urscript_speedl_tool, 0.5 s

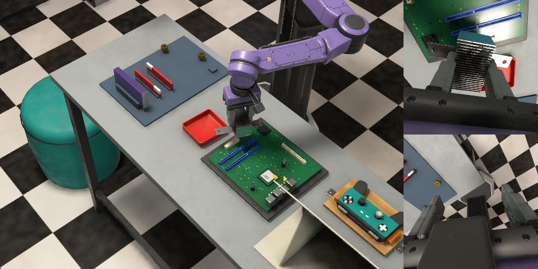R -257 992 1627, 0 100 0, -27 0 96, 94. L 108 1209 1076, 0 100 1, -96 0 -27, 46. Base. Camera 1325, 0 76 64, 100 0 0

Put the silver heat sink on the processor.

speedl(in_tool([0.000, 0.000, 0.000, 0.00, 0.00, 0.00]), a=5) # right
rq_move(0) # right
speedl(in_tool([0.217, -0.041, 0.011, 0.00, 0.01, -0.68]), a=5) # left
rq_move(159) # left
set_base([0.000, 0.000, 0.000])
